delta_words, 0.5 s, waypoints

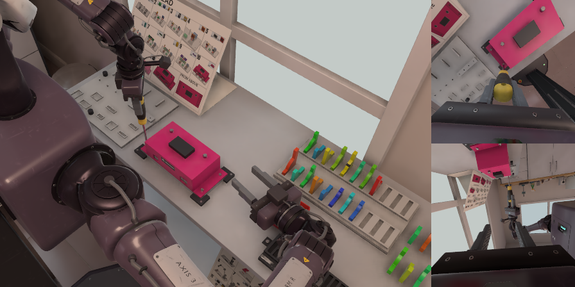R 69 801 553, -62 6 78, -78 -4 -62, 50. L -213 840 823, 0 100 0, 5 0 -100, 31. Base. Camera 1038, 0 77 63, 100 0 0

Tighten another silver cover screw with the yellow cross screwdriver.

R right 0 tipaway 0 L left 1 down 1 near 2 ccw 65 close 31 B500501500
